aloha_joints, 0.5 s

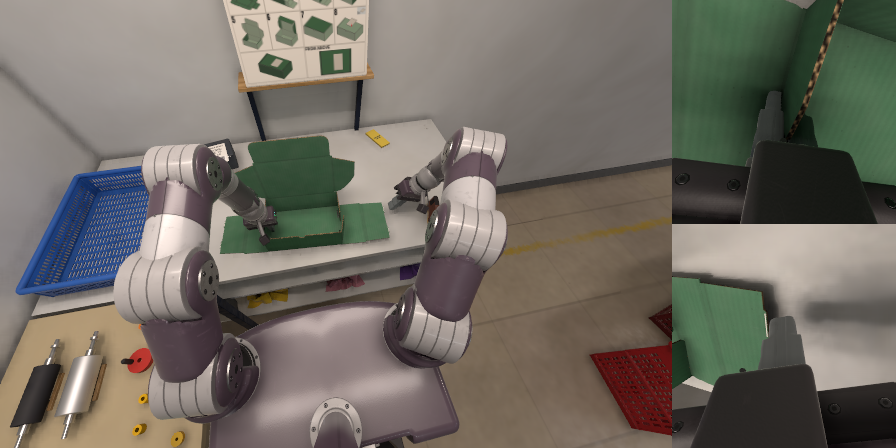R joints 30 44 27 74 39 46 -60, 495 -321 42, 17 43 -89, 4 -90 -42, 0. L joints -6 39 25 94 22 10 -15, 501 124 18, 22 -9 -97, -2 -100 9, 7. Torso joints 687. Base. Head -11 57. Camera 12 -15 749, 53 -11 -84, -20 -98 0
[-0.112, 0.676, 0.439, 1.634, 0.381, 0.176, -0.263, 0.08, 0.519, 0.765, 0.478, 1.286, 0.676, 0.808, -1.047, 0.00, 0.687, 0.000, 0.000, 0.000, -0.199, 0.999]

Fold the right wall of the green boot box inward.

[-0.058, 0.637, 0.547, 1.542, 0.729, 0.258, -0.636, 0.07, 0.485, 0.777, 0.519, 1.293, 0.743, 0.747, -1.087, 0.00, 0.687, 0.000, 0.000, 0.000, -0.200, 0.999]
